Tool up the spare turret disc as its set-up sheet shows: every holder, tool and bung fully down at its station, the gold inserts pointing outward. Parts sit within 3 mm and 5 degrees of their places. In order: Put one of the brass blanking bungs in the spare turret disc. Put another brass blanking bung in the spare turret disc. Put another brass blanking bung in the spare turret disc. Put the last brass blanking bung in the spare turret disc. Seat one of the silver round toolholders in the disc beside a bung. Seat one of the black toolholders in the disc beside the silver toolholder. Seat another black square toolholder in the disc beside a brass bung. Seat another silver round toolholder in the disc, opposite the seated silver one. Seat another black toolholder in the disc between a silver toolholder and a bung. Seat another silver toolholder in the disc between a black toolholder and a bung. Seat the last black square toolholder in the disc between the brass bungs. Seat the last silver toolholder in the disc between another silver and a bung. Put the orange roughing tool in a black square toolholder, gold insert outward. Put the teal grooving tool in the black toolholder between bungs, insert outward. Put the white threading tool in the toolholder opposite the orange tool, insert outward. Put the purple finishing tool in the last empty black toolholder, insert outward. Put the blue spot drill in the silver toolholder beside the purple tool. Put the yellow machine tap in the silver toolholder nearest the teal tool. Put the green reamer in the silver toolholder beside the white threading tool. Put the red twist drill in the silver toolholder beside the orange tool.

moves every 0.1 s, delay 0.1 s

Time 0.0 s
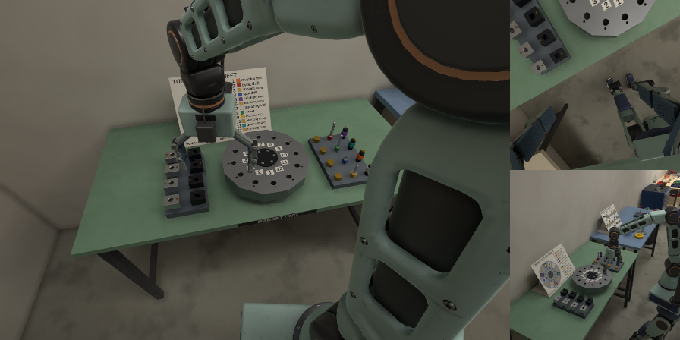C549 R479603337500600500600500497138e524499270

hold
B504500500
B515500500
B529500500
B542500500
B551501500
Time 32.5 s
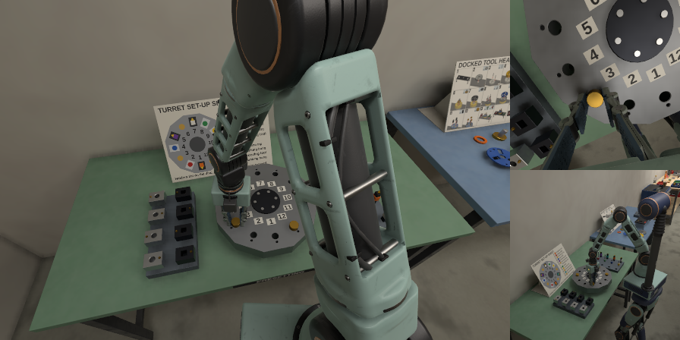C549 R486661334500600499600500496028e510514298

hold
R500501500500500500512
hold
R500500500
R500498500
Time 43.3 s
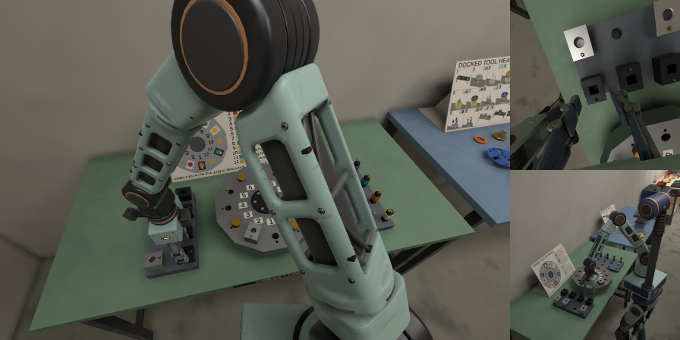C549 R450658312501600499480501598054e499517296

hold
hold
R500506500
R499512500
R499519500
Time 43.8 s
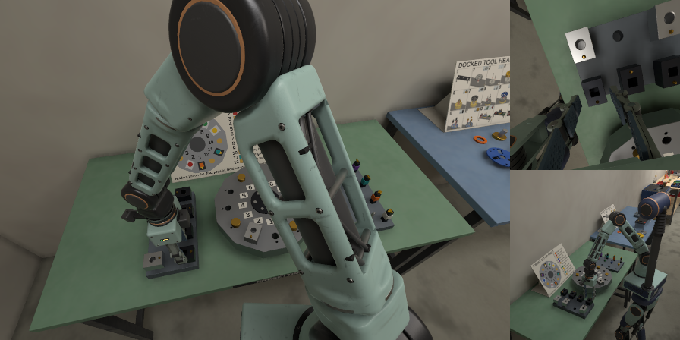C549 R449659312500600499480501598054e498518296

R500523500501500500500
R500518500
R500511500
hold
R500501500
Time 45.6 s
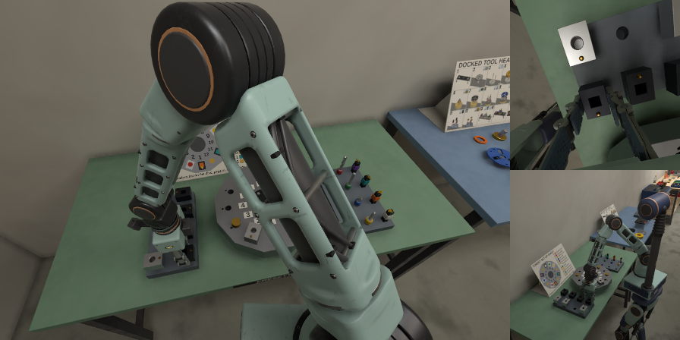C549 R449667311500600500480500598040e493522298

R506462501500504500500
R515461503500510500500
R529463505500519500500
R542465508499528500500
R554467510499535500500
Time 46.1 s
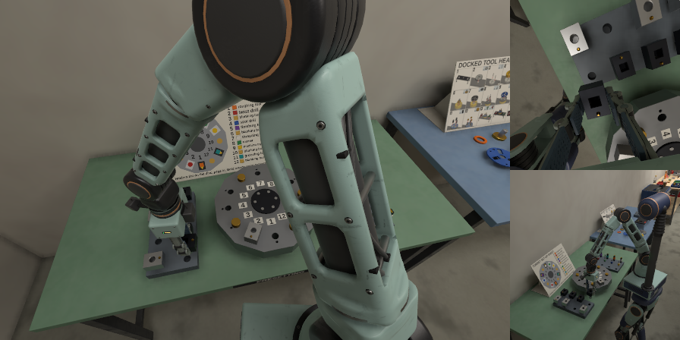C549 R456648313500600500496500600040e507510290

R560471511500539500500
R562476511500541499500
R563480512499543499500
R562487512499542499500
R561494512500541499500
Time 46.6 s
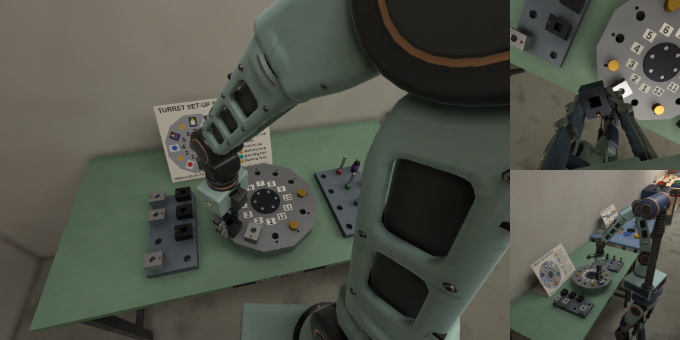C549 R488634319499600500564501577040e526500272

R553504510500535499500
R544513508500530499500
R531524506500521499500
R519531504500512499500
R508528502500505499500
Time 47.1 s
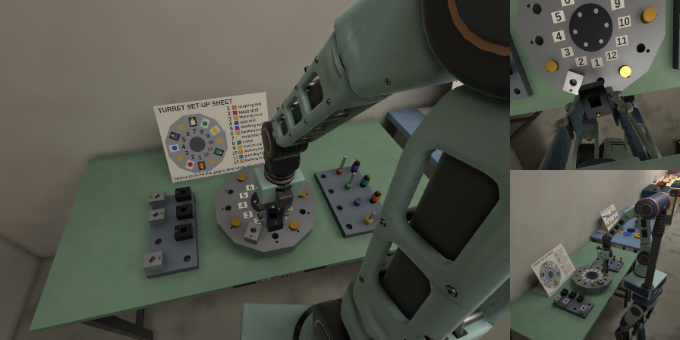C549 R514638324499600500597501525040e530499272

R502519501
R500508500
R500501500500500500500
hold
hold
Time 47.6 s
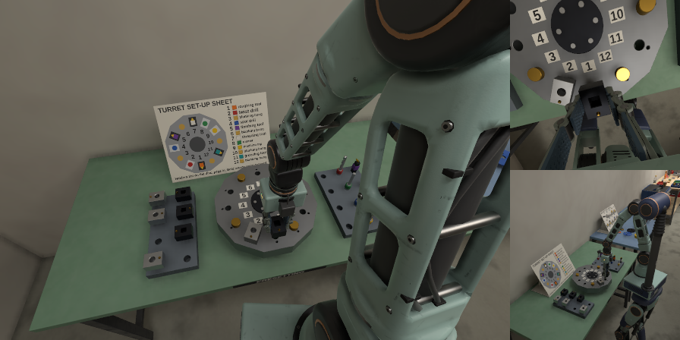C549 R516648324500600500598500520040e529502281

R499501499
R499503498
R500505499
R500506500
R500509500
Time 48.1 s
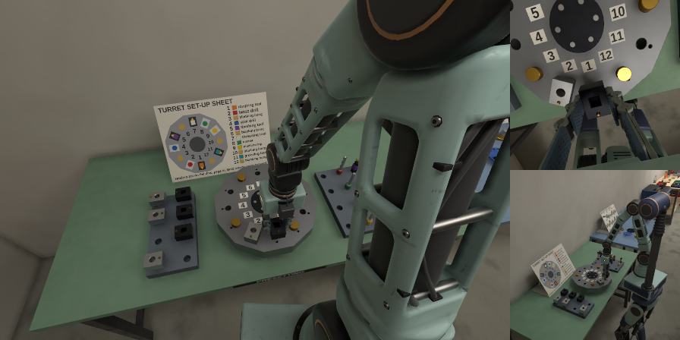C549 R516650324500600500598500520040e529503283

R499513500
R500516500
R500517500
R500513500
R500508500
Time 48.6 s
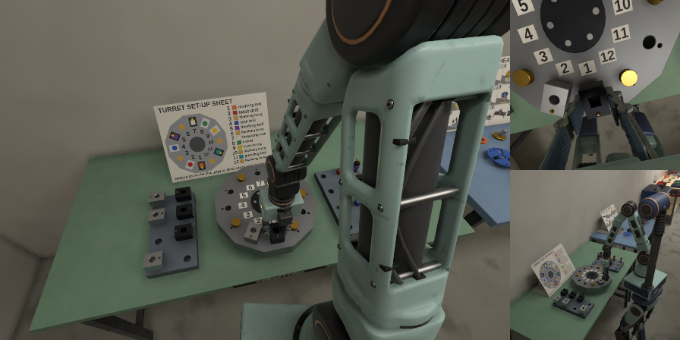C549 R516659324500600499598500520040e526507291

hold
hold
R500502500500500500511
R500501500
hold
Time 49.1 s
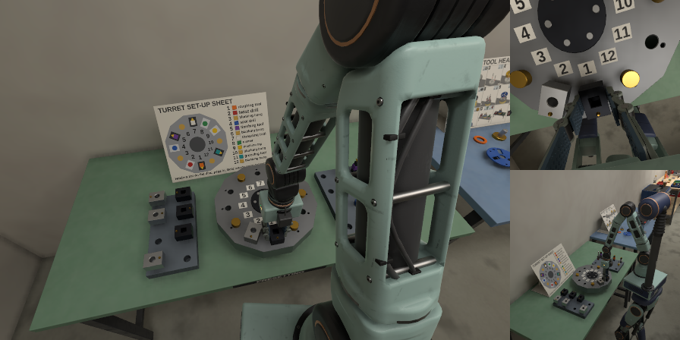C549 R516660324500600499598500520045e526508294

R500499499
R500498499
R500498500
R500496500
R500491500
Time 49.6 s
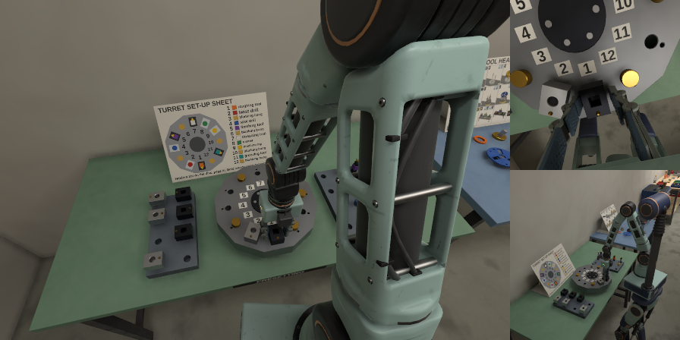C549 R516659324500600499598500520051e526507293

R500482500
R499475500500500500515
R494475501
R487480501
R474485502
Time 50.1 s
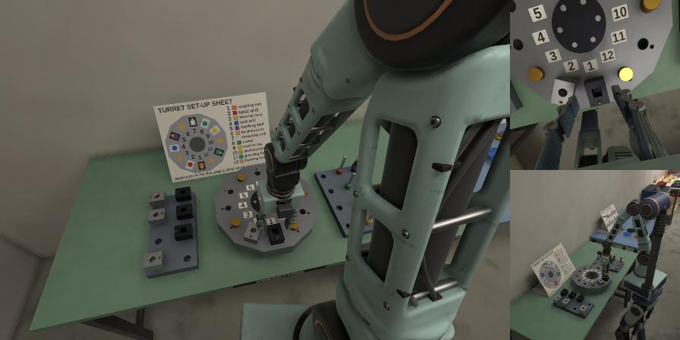C549 R514648324500600500598500520066e528503283

R463490503
R454494504
R448498504
R445502504
R446506505e471511513
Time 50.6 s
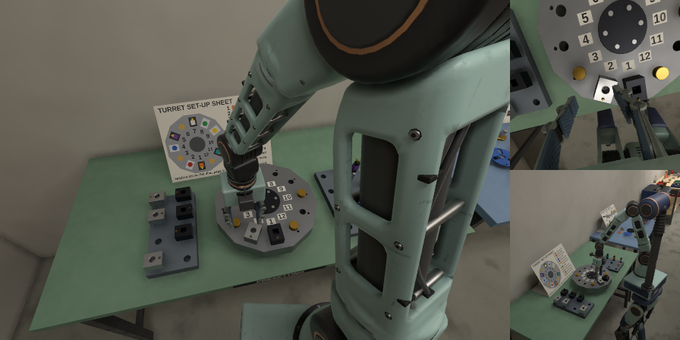C549 R491644326501600499598499520066e521503282

R446510505
R446513504
R445516505
R447518505
R454518504
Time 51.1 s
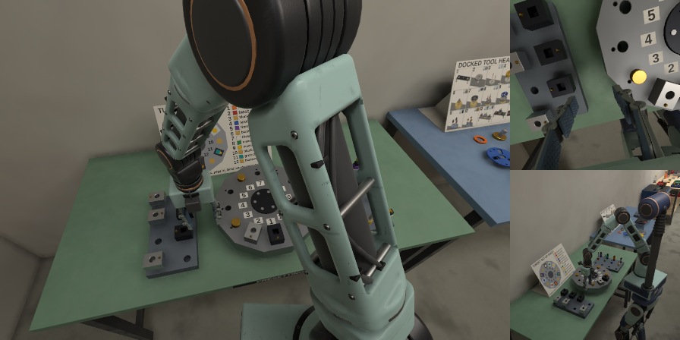C549 R461651328501600499598499520066e503512290

R462517503
R474513502
R485507502
R494502501
R498500501
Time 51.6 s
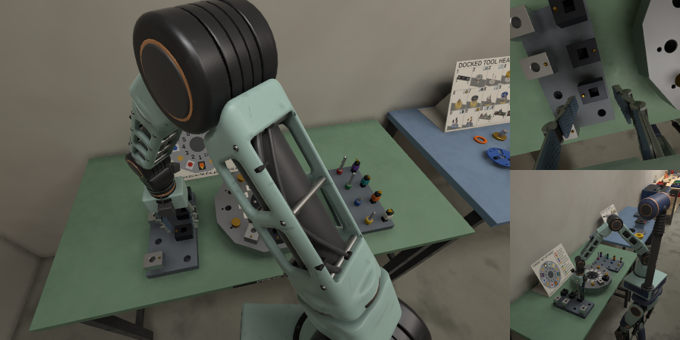C549 R445658330501600499598499520066e491521295

R500500500
hold
hold
hold
R499506500
R498512500500501500500
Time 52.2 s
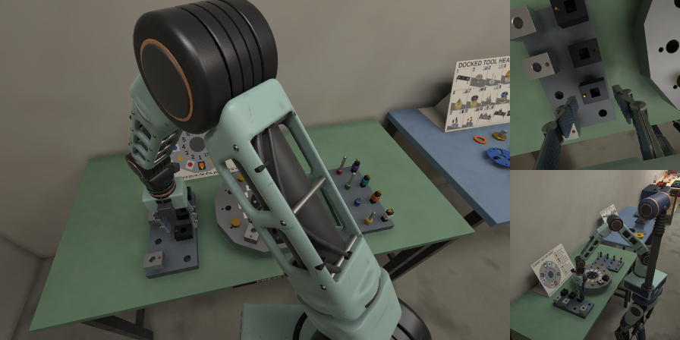C549 R445658330500600500598500520066e491521295

R499519500
R500522500
R500518500
R499511500
R500506500
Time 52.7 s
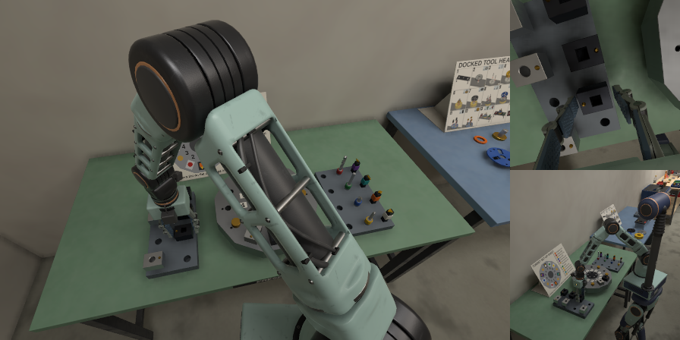C549 R445668330500600499598500520066e486527298

hold
hold
R500499500500500500474
hold
hold
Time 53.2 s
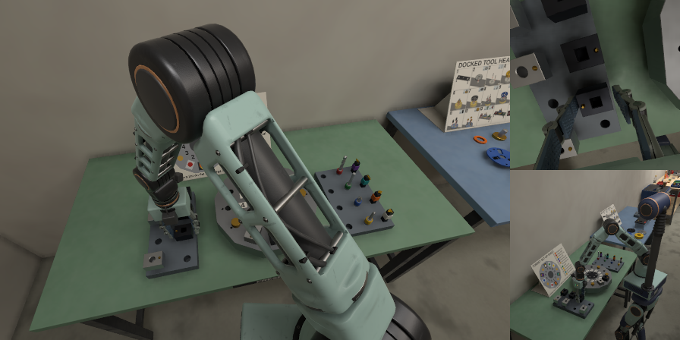C549 R444669330500600500598500520061e486528299

hold
hold
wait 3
R500496500
R500489500
R500477500
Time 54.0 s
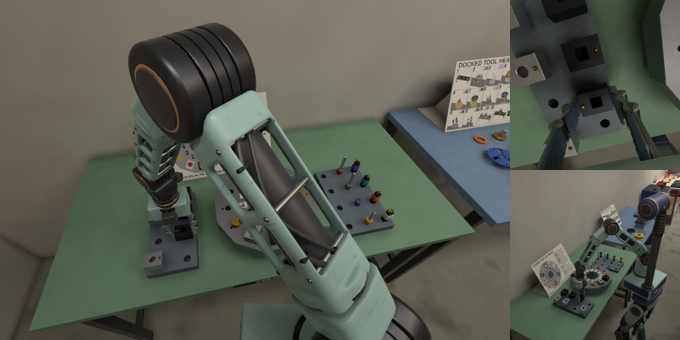C549 R445668330501600499598500520052e486527298

R501468500
R504462504500502500500
R510462510500504500500
R519464520500508500500
R528470528500511500500
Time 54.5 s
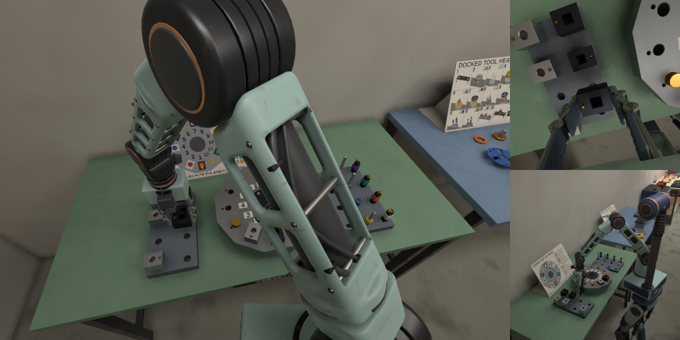C549 R448650333500600500599500515052e494518294

R534478536500514500500
R538486540500517500500
R539494542500518500500
R539499541500516500500
R535505536500514500500
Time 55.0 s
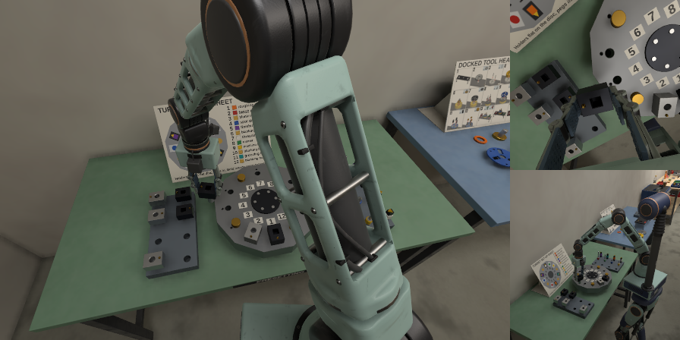C549 R467642354500600499599500486052e504515297

R529508530501512499500
R519510520501509499500
R511509512501505500500
R505505505501502500500
R501500501
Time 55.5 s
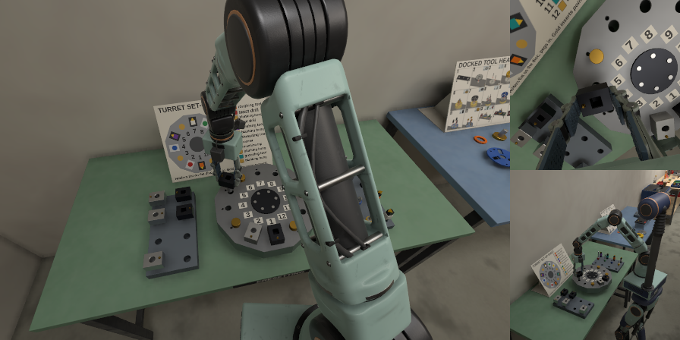C549 R479648366500600499595500469052e507520305

R500498499500500500500
hold
R500499500
R500500499
R500502499
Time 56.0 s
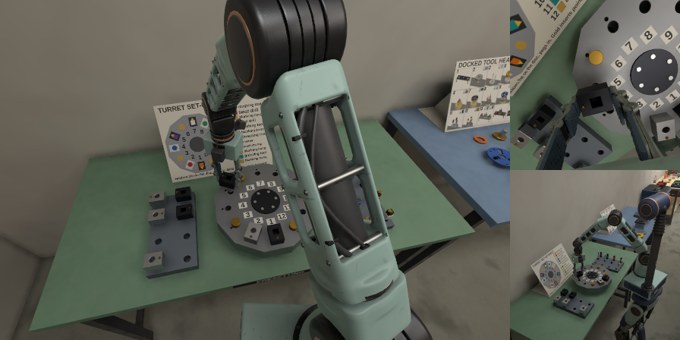C549 R479648366500600499595500469052e507520306

R500505499
R500507500
R500509500
R500511500
R500516500
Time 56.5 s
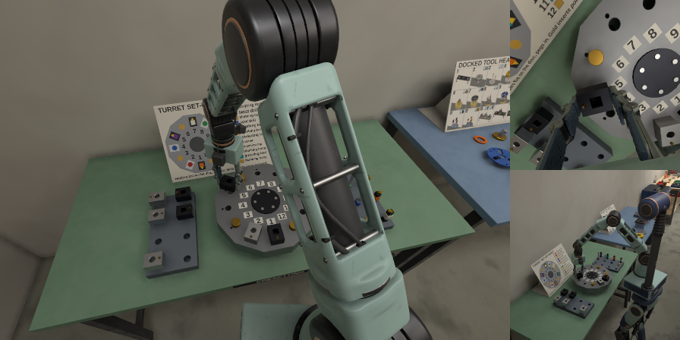C549 R479653366500600499595500469052e506522307

R500518500
R500513500
R500507499
hold
hold
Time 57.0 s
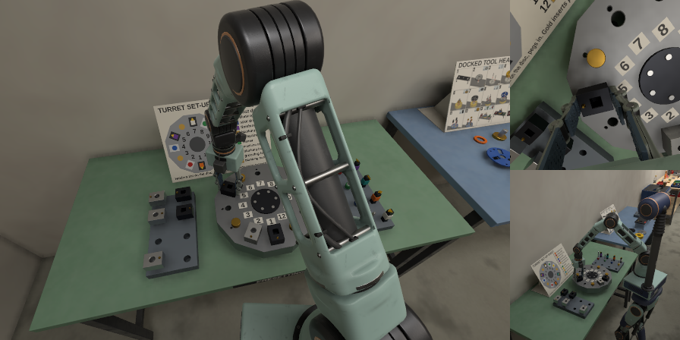C549 R479660366500600499595500469052e504526311

R500500500500501500500
hold
hold
R500501500500500500511
hold
R500500500
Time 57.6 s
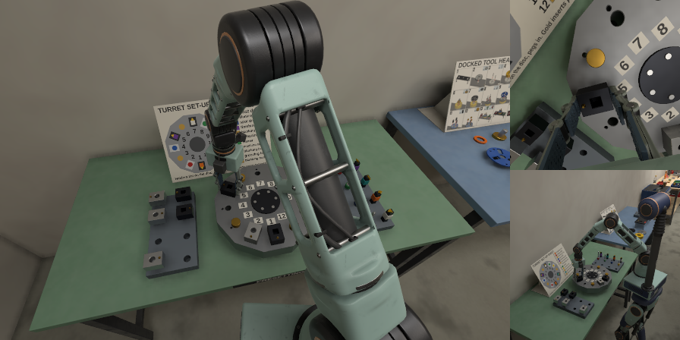C549 R479660366500600499595500468053e504526311

hold
R500499500
R500498500
R500495500
R500490500
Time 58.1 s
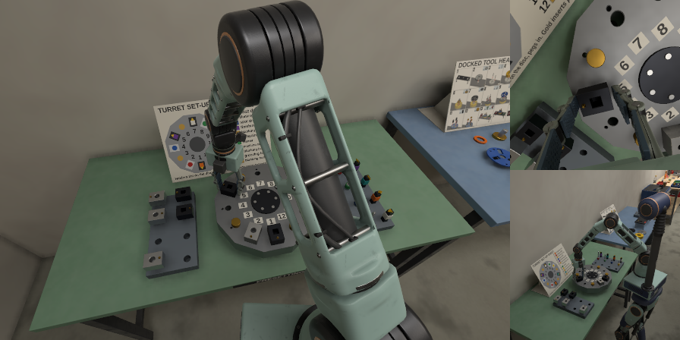C549 R479659366500600499595500468063e504526311

R500481500
R499474499500499500503
R494476497500498500500
R487483495500497500500
R475491491500494500500
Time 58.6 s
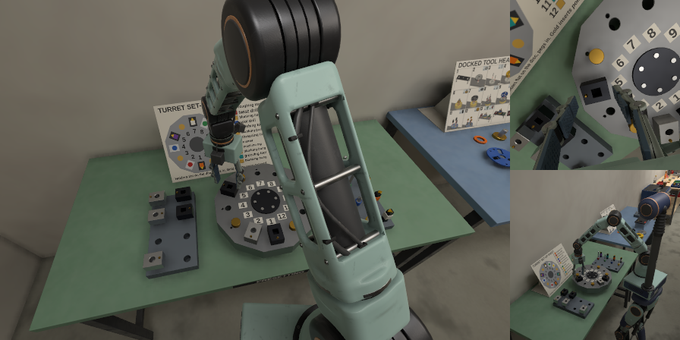C549 R478649365500600500595500469066e506521306

R463497487500491500500
R453502482500488499500
R448506480500486499500
R445510480500486500500
R446512480500486501500
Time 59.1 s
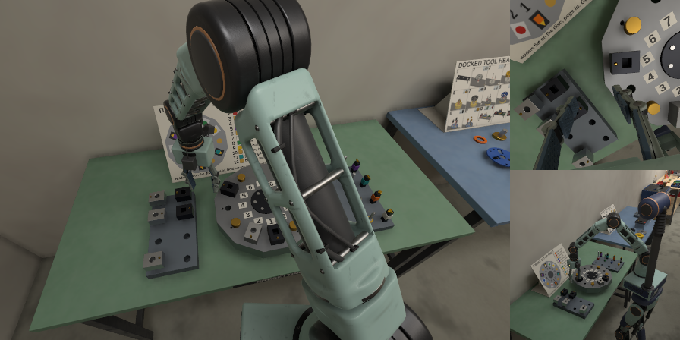C549 R457648357501600500599499488066e497523303

R446513480500486501500
R446513480500487501500
R452513482500488500500
R463512486500490500500
R475509491500493501500
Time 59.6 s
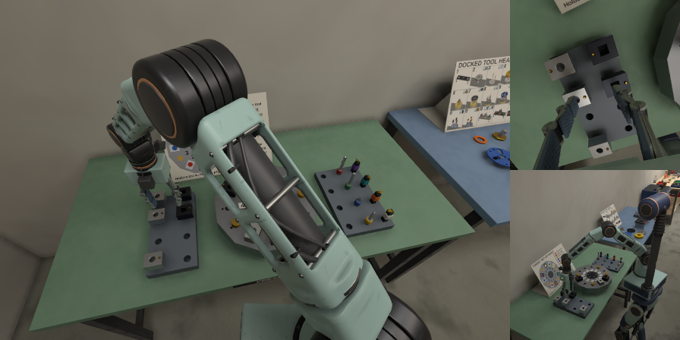C549 R428655347501600499599499513066e482533302

R485507495500496501500
R492503497
hold
hold
hold
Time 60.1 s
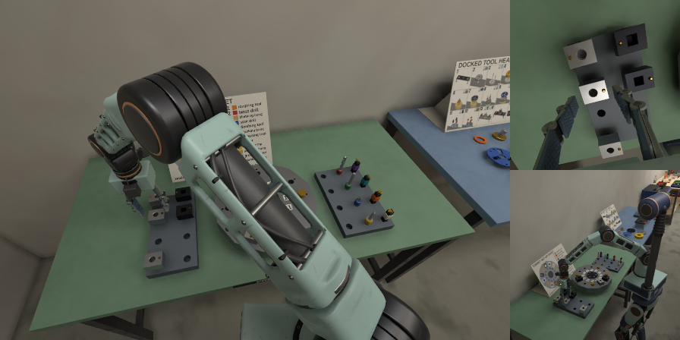C549 R420658344501600499598499520066e478538302

R500506501
R499513500500499501500
R499520500
R499523500
R500519500
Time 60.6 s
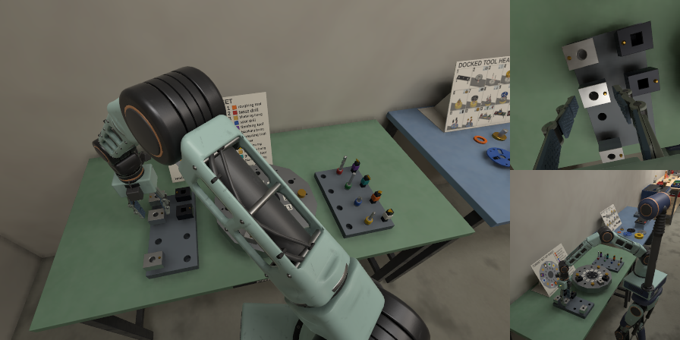C549 R420663344500600499598500521066e477540303

R500511501
hold
R500501500
hold
R499500500501500500474
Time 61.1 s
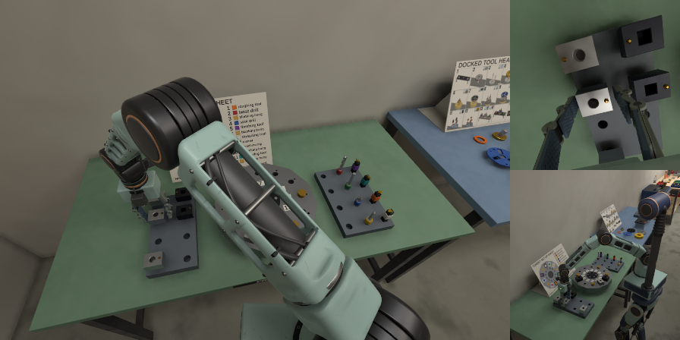C549 R420669344500600499598500521066e475544304

hold
hold
hold
hold
hold
